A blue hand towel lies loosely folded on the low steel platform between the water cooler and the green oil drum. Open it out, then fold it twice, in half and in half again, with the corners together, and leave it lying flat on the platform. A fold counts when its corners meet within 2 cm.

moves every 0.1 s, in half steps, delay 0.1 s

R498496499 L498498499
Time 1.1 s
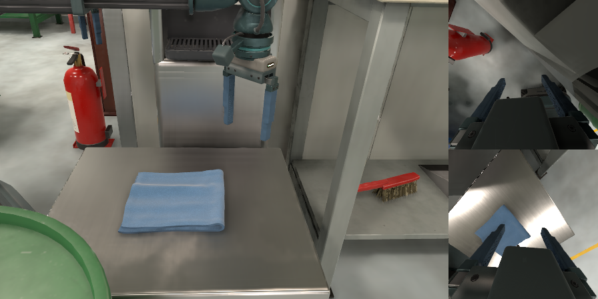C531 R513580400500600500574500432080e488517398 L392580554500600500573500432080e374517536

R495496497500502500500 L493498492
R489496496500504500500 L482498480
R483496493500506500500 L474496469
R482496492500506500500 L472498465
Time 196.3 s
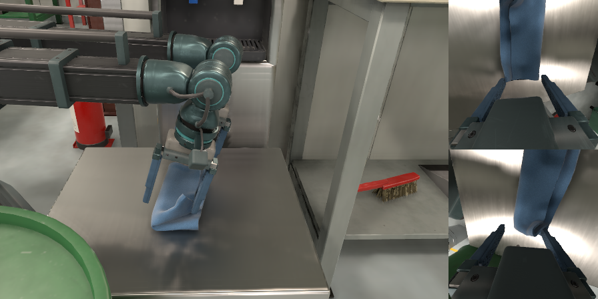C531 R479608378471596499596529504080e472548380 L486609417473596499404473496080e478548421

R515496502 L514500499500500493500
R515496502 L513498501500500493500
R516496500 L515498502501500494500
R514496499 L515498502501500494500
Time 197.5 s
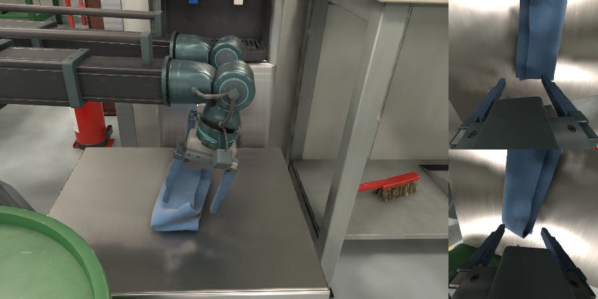C531 R487608378471596499596529504080e480548380 L494610417484599500401484496080e479548421

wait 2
R498486499e502490501 L498486499e498490499
R498470499e502474501 L498470499e498474499
R498452499e504460500 L498452499e500460500
R500442500e507454500 L500442500e502454501
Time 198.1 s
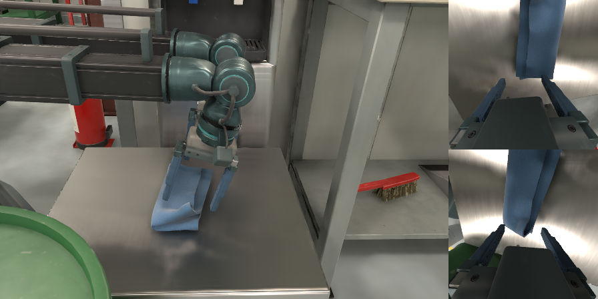C531 R487604378471596499596529504080e480543380 L494605417484599500401484496080e479543421

R500436500e509454501 L500436500e504454500
R499436502e507454500 L497438501499500497500e502454501
R497444501e500454500 L497442501e497454501
R497456501e493460500 L497456501e496460500
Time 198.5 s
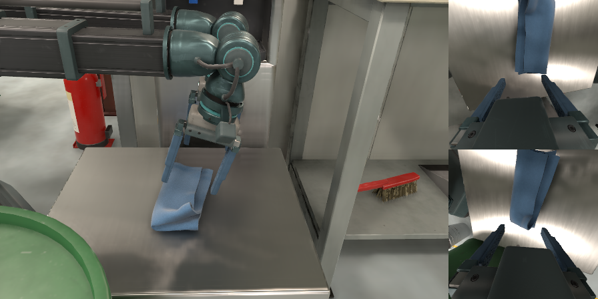C531 R487593378470595499595530504080e481533380 L494595417484599499401484496080e479533421

R498476499
hold
hold
hold
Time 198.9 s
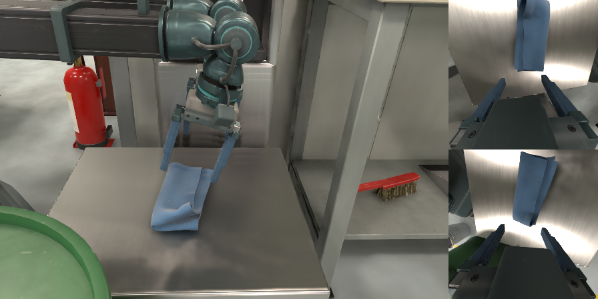C531 R487591378471596499596529504080e480530380 L494593417485599499401485496080e478530421

hold
R498498499500500493460 L498496499500500500460
R498502499500500488460 L497496498501500498460
R497504501500500484460 L494496499501500498460
R499504502502500480500 L494496499
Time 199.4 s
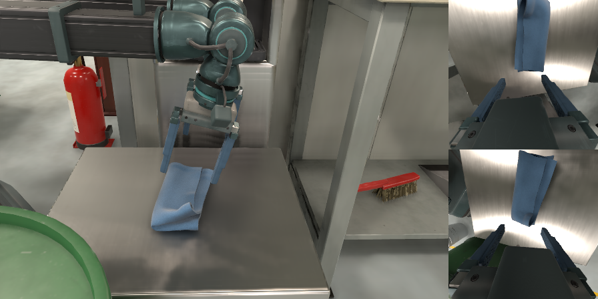C531 R487592378478597499597522504077e476530380 L493593417485599500401485496073e477530420

R499504502501500478460 L495496497499500497460
R498504499501500475460 L495496497499500497470
R498502499501500475460 L492496498499500497500
R498498499502500473500 L492498498500500496500
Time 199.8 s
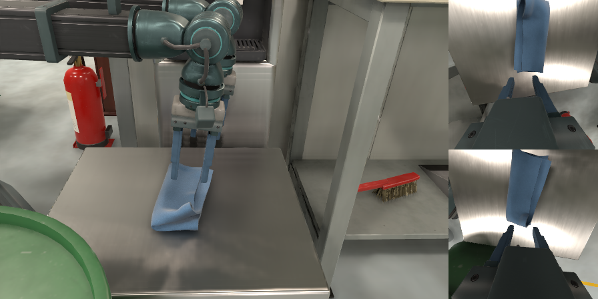C531 R487593378492600500600508504039e466530380 L493593417486599499401486496040e476530420

R499496502500500472500 L493498496
R496492502501500470500 L493496496
R499490502501500470500 L494496499499500497500
R498486499503500471500 L492496498500500496500
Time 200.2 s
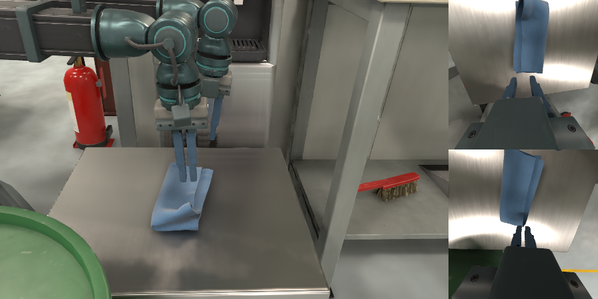C531 R487593379512599501599488504006e453530380 L491593416488599499401488496028e473530420

R500484500502500473500 L492496498
R498482499500500472500 L495496497
R498480499501500475500 L494496499499500497500
R498478499501500475500 L492496498500500496500
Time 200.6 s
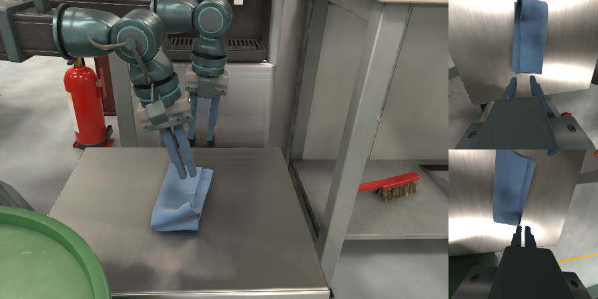C531 R487591378531595501595469504006e442530380 L490593416490600500401490496028e471530419

R498478499501500478500 L492496498
R498478499500500479500 L495496497
R498478499499500481500 L497496498499500497500
R499480502500500484500
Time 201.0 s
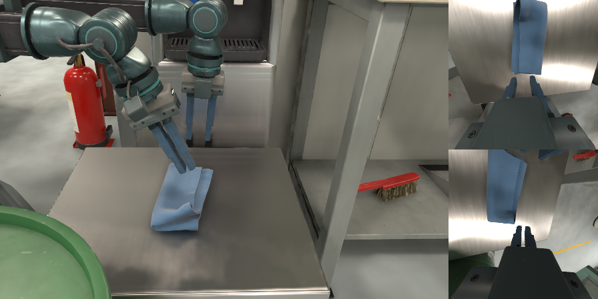C531 R487587378547588502588453504006e433530379 L489593415492600500400492496028e469530419

R497486501501500491500 L497496501
hold
hold
R500496500
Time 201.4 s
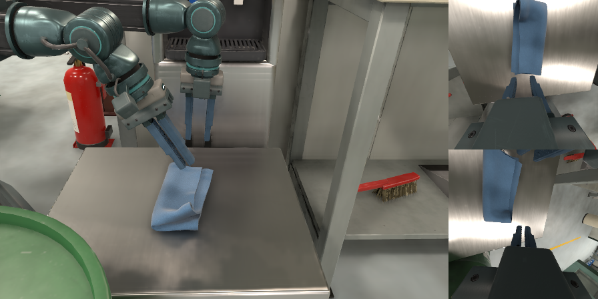C531 R487585378550587502586450504006e431530379 L489593415493600499400493496028e468530419

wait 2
R497500501 L498500499
R497512501e500516500 L498512499e499516497
R500530500e501532498 L498530499e499532497
R500546500e505544499 L500546500e498544499
